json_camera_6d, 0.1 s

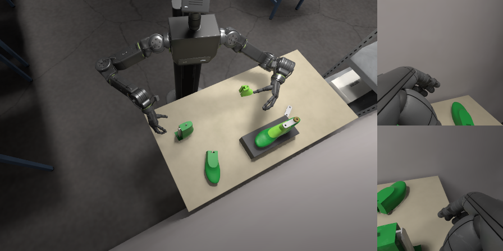R -128 -6 999, 64 26 72, -7 96 -28, 74, tips 13 -5 105, 17 80 107, 3 84 105, -11 85 102, -24 84 88. L 350 -128 897, -80 48 37, -29 -84 46, 81, tips 13 10 103, 18 -89 104, 3 -89 105, -11 -90 102, -24 -88 86. Base. Camera 1099, 3 -37 -93
{"right": {"position": [-0.128, -0.006, 0.999], "rotation": [0.763, -0.127, -0.633, -0.074, 0.957, -0.281], "gripper": 0.074, "thumb": [0.013, -0.005, 0.105], "index": [0.017, 0.080, 0.107], "middle": [0.003, 0.084, 0.105], "ring": [-0.011, 0.085, 0.102], "little": [-0.024, 0.084, 0.088]}, "left": {"position": [0.350, -0.128, 0.897], "rotation": [-0.529, -0.262, -0.807, -0.290, -0.838, 0.463], "gripper": 0.081, "thumb": [0.013, 0.010, 0.103], "index": [0.018, -0.089, 0.104], "middle": [0.003, -0.089, 0.105], "ring": [-0.011, -0.090, 0.102], "little": [-0.024, -0.088, 0.086]}, "base": [0.000, 0.000, 0.000]}

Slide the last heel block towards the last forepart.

{"right": {"position": [-0.077, -0.011, 0.990], "rotation": [0.832, -0.311, -0.459, 0.138, 0.918, -0.372], "gripper": 0.074, "thumb": [0.013, -0.005, 0.104], "index": [0.017, 0.083, 0.105], "middle": [0.003, 0.084, 0.105], "ring": [-0.011, 0.085, 0.102], "little": [-0.024, 0.084, 0.088]}, "left": {"position": [0.351, -0.128, 0.897], "rotation": [-0.529, -0.264, -0.806, -0.290, -0.837, 0.464], "gripper": 0.081, "thumb": [0.013, 0.010, 0.103], "index": [0.018, -0.089, 0.104], "middle": [0.003, -0.089, 0.105], "ring": [-0.011, -0.090, 0.102], "little": [-0.024, -0.088, 0.086]}, "base": [0.000, 0.000, 0.000]}
